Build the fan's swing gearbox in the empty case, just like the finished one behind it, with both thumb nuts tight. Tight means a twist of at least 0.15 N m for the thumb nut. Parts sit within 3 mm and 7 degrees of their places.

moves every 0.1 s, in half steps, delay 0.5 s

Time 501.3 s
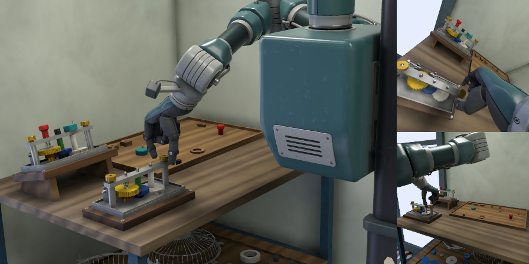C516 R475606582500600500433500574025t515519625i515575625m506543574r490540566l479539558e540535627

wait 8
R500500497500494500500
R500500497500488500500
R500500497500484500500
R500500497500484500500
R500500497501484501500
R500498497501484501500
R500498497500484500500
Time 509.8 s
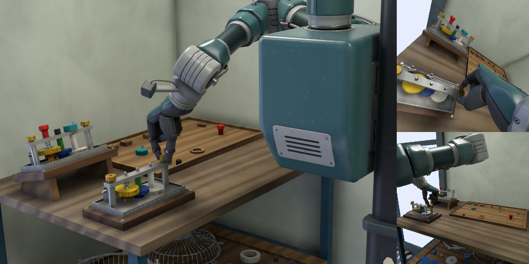C516 R475606583500600500440500580006t515532624i518560625m506545562r490543556l478542550e539536627

R503498500500512500500
R501498499500514500500
R503498497500514500500t508530487
R503498497500514500500
R503498500501514499500
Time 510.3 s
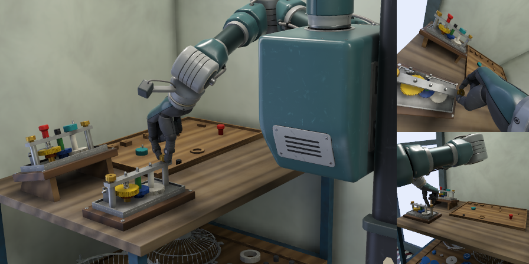C516 R475606583500600500443500582006t515532624i518560625m506545562r490543556l478542550e538536626

R503498500501514499500
R501498499500514500500e488496492
R501498499500516500500
R501498499500516500500
R501500499500514500500
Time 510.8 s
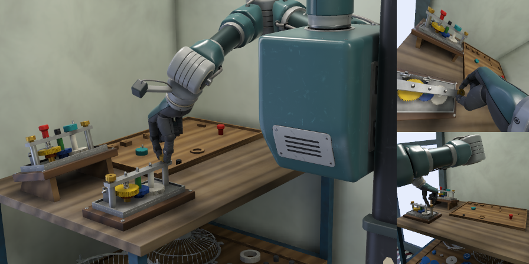C516 R475606583500600500453500588005t515532624i518561625m506545562r490543556l478542550e535537625

R501500499501514501500e490490491
R503500497501512499500
hold
R503500500500502500500
hold
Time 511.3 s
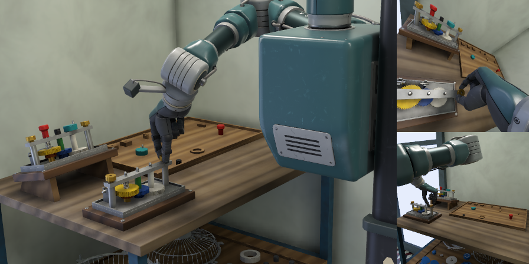C516 R475606583500600500465500594005t516532624i518560625m506545562r490543556l478542550e532536623

hold
R501500499500508500500e493490493
R501500499500516500500
R501498499501518499500t508531487i503473487e487484488
R503498497501516499500e488480487
